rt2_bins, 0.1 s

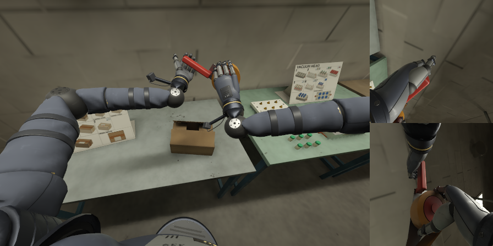R 622 -70 1260, 97 -18 -18, 25 56 79, 96, tips 16 -11 123, 22 105 123, 5 106 125, -11 103 123, -28 102 103. L 686 75 1344, 57 -37 73, -82 -26 51, 0, tips 64 -95 80, 24 -81 105, 5 -84 111, -14 -78 106, -31 -69 91. Base. Head 9 47. Camera 130 12 1513, 67 11 -73, 16 -99 0

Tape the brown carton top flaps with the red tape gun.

0 128 128 128 128 128 128 23 128 128 128 128 128 128 128 128 128 128 128 128 128 128 128 128 126 132 128 128 128 255 128 128 128 128 128 128 128 128 128 128 128 128 128 128 128 128 128 128 128 128
